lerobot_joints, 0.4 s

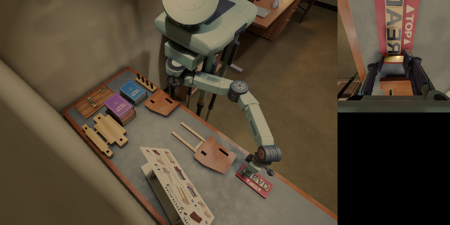R joints -113 94 88 68 85 92 -45, 362 623 45, 4 0 -100, 100 0 4, 47. Torso joints 598. Base. Camera 804 474 1004, -38 -37 -85, -67 74 -2
{"j1.pos": -112.5, "j2.pos": 94.5, "j3.pos": 87.9, "j4.pos": 67.7, "j5.pos": 85.1, "j6.pos": 91.8, "j7.pos": -45.4, "grip.pos": 40, "t1.pos": 598.1, "forward.pos": 0.0, "left.pos": 0.0, "turn_left.pos": 0.0}

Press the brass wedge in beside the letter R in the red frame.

{"j1.pos": -111.3, "j2.pos": 94.7, "j3.pos": 89.2, "j4.pos": 67.4, "j5.pos": 86.1, "j6.pos": 92.4, "j7.pos": -46.1, "grip.pos": 30, "t1.pos": 597.7, "forward.pos": 0.0, "left.pos": 0.2, "turn_left.pos": 0.0}
